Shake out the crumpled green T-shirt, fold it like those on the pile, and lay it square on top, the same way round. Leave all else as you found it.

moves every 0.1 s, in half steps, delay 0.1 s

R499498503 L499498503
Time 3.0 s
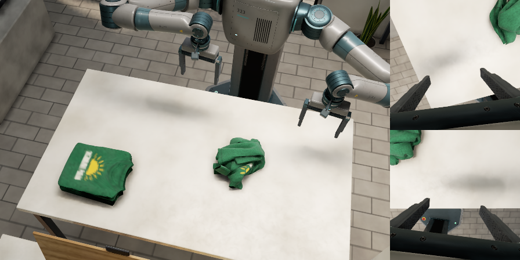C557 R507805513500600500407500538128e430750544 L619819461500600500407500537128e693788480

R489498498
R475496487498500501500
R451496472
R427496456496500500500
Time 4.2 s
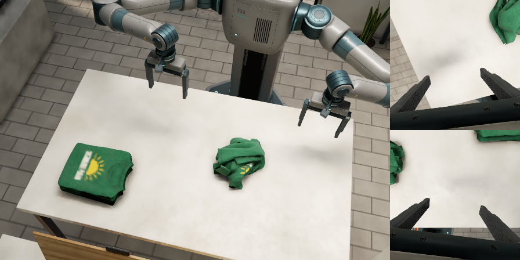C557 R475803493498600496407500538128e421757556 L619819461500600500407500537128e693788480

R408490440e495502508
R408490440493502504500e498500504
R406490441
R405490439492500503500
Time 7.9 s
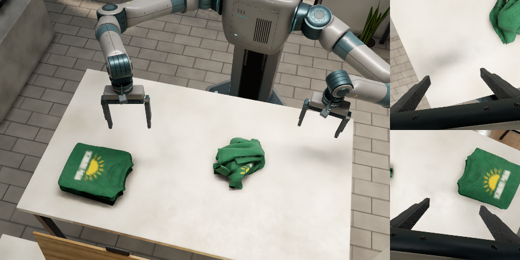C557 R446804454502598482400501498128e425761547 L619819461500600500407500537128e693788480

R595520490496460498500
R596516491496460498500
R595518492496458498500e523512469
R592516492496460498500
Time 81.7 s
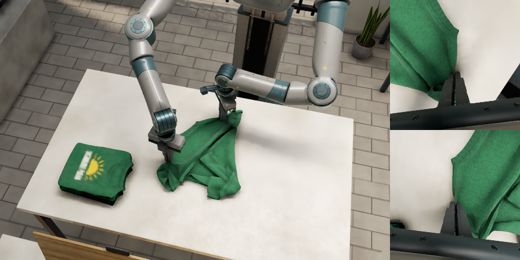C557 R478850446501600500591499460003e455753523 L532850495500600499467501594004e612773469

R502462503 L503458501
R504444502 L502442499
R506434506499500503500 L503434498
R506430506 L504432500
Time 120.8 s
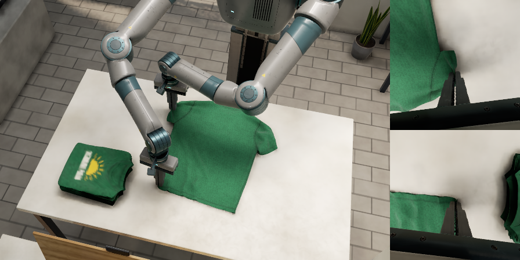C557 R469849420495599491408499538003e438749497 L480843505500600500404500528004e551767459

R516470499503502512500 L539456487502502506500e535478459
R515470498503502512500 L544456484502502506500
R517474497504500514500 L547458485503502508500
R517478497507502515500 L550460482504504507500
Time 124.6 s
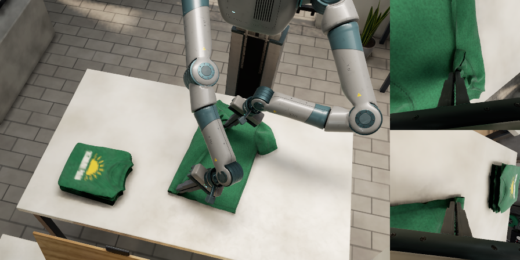C557 R488845412437576516432436536003e508758476 L536843482461590520419457540004e640768439

hold
R500496504499500503500 L493502504499500503500
R502496506500500504500 L490506506502500506500
Re570524517 L485508507503500508500
R501496509 L485508507503500508500
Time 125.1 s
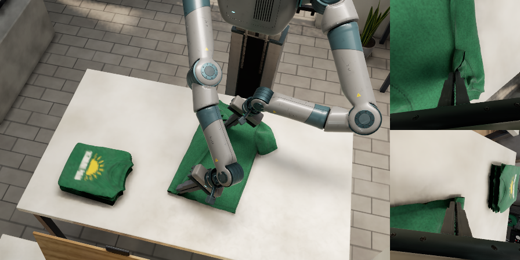C557 R488845412436575516433435536003e511759477 L535844483460589520420455540004e640768439

R498498511501500502500 L488504507
R495498510
hold
hold
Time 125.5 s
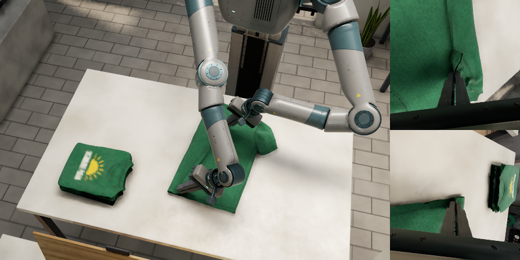C557 R488845412435574516434434536003e517761478 L534845483457588521421452539004e640770440

hold
hold
hold
R498494508500500500515e494502499 L501498502500500500514
R500490507500500500521e489502498 L503498501500500500522
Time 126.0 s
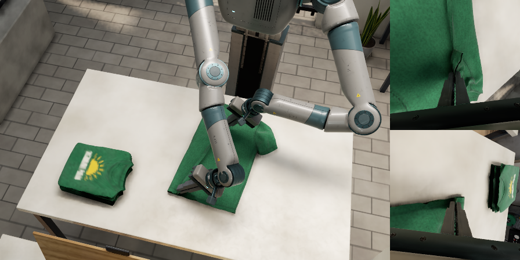C557 R489845412435574516434434536003e517761478 L534845484457588521421452539004e640770440

R503488505 L504496500
R506488506 L506492498
R510486505 L514484496
L518478495
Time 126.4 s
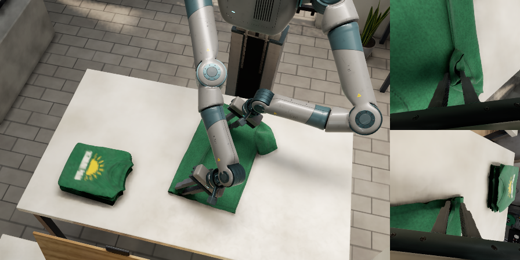C557 R489844412435574516434434536024e517761478 L534844483457588521421452539026e641769440

Re506502501 L516482495
L509490499500500500505
hold
hold
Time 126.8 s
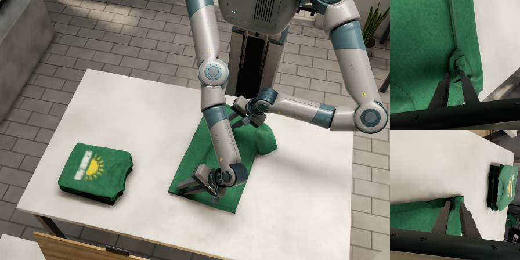C557 R491844411435574517434434536024e518761478 L537842482457588521421452539026e644767439

hold
L499498503500500500505
L499498503500500500505
L499498503500500500497
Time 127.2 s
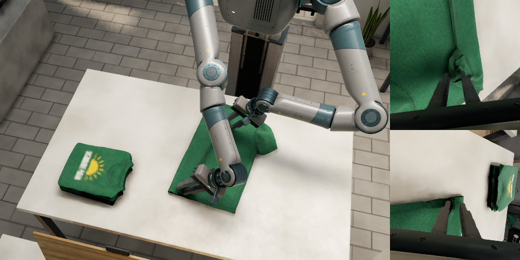C557 R490844411435574517434434536024e518761478 L537842482457588521421452539031e644767440

hold
hold
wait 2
R509484504497500495505 L508488497498500497500
R522474501496498490506 L517476494497500492506
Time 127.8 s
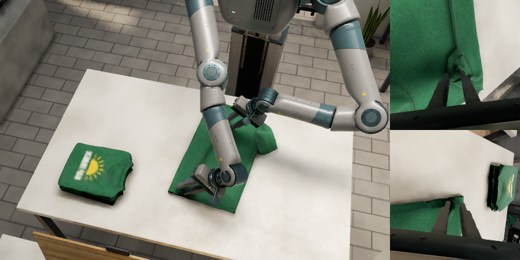C557 R490844411435574516434434536024e518761478 L537842482457588521421452539028e644767440

R536456496494498483500 L534458486494500487500
R553444495491496475504 L547444480492500484505e511440476
R566438489488496470500 L561440476490500480500
R576440482489496467505 L569444471491500478505
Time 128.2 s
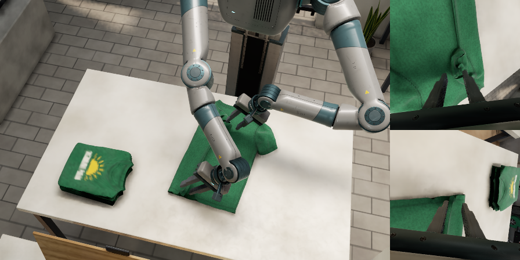C557 R496838410441580513428441537034e503760477 L542836480462591519419458540039e645762437

R580454478488496465500 L572454468491502478500
R583468474488496465500 L576464466491502478500
R584484473488496465500 L579478464489502476500
R587494473488496465500 L582490465488502474500
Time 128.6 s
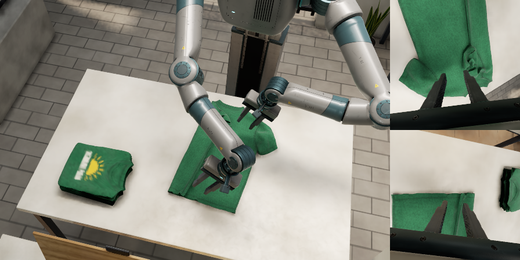C557 R509830406457590505418458539039e496757476 L554828474473595513415470543044e650751435

R590502474486496464500 L585502465488502474500e527464502
R592508473486496464500 L586510464487502475504e529470505
R591512471485496465500 L588518463488502477500e534474509
R586516472486496466500 L586522460488502477497
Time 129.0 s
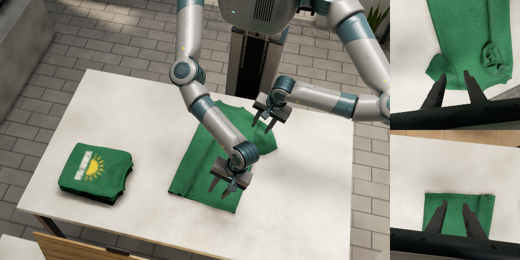C557 R524830400476597497411479539039e497757476 L568828467487599507412485545048e655745435

R572518476489496471500 L575524465490502480500
R555518482491496478500 L557522474492500484500
R533512489 L535514485495500489500
hold
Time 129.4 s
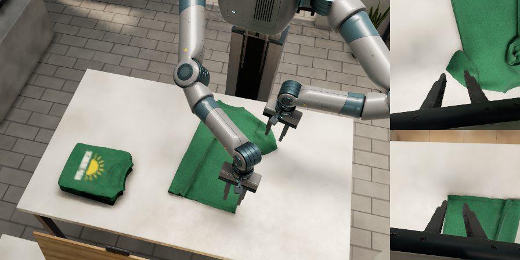C557 R536834396492599490408496538039e500760477 L580832461498600501412497547045e660743437

hold
R499498503499500498500
hold
hold
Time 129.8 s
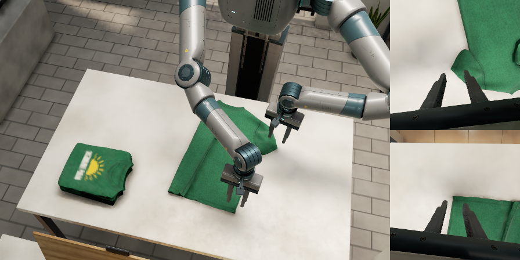C557 R539835395495599489407500538039e501760477 L583833460500600500412500547045e661743437

hold
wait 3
R497498507
hold
R496498505
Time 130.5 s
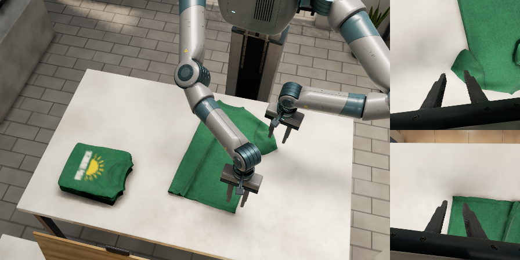C557 R539835395495599489407500538039e500760477 L583833460500600500411500547045e661743437

R498496504
R498496504
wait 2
R500508504 L501508502500500500503
R502520506 L503520501500500500497
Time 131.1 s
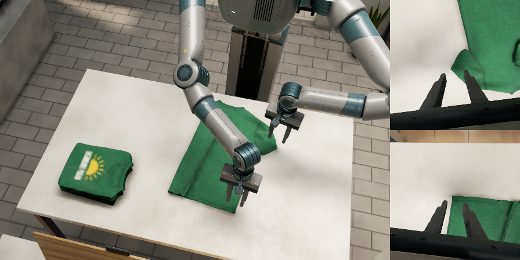C557 R538835395495599489407500538039e500761477 L583833460500600500411500547045e661743437

R502534506 L505538497500500500497
R500544504 L505550497
R498548501 L503558498
R498550501 L503558501500500500497
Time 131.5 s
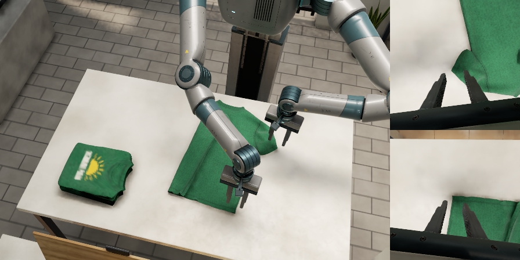C557 R539840395495599489407500538039e502763478 L583838459500600500411500547045e661746438

R499542503 L498550501
R502530506 L498540501
R499516506
L499510503
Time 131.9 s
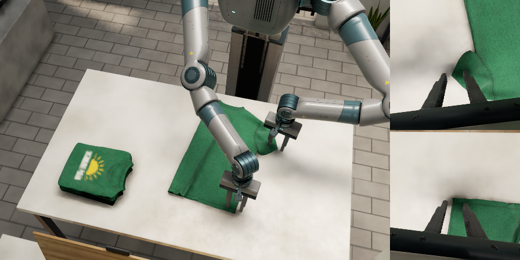C557 R539847395495599489407500538039e506765479 L584847459501600501411500547042e660751439

R498500504
hold
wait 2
R500498504 L498500501
R500500504 L498502501
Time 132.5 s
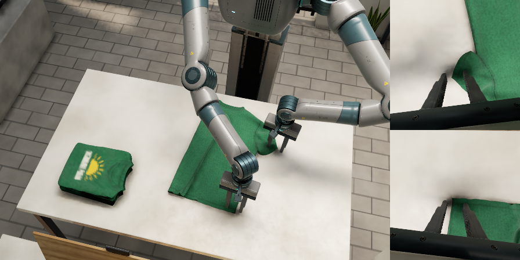C557 R539849395495599489407500538039e506765479 L584849459500600501411500547042e660752440

R498502504
R498502504 L499502503
R498502504 L499502503
R498502504 L499504503
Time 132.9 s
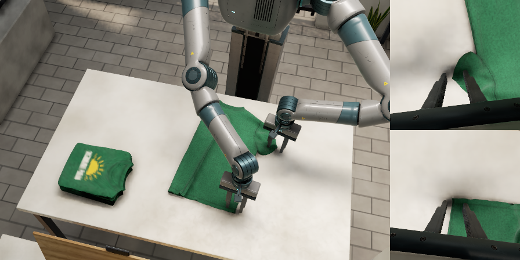C557 R539849395495599489407500538039e507765479 L583849459500600501411500547042e660752440

R498502504
hold
hold
hold
